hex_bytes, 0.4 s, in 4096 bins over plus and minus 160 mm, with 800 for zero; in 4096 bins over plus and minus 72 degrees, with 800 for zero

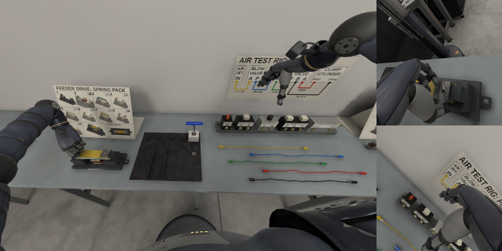R 301 264 399, 0 100 0, -18 0 98, 96, tips 15 -12 123, 21 106 124, 4 106 125, -13 107 122, -28 104 102. L -526 535 305, 1 100 1, -59 0 81, 9, tips 20 -30 107, 18 -62 108, 6 -45 63, -10 -42 56, -22 -42 51. Base. Camera 621, 0 75 66, 100 0 0

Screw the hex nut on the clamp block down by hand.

8008008008008008000008008008008008008008008008008008008008008008008077FE7ED8038097E7D347F78227FA7F47C27FA8008078398068078207FA807816800800800
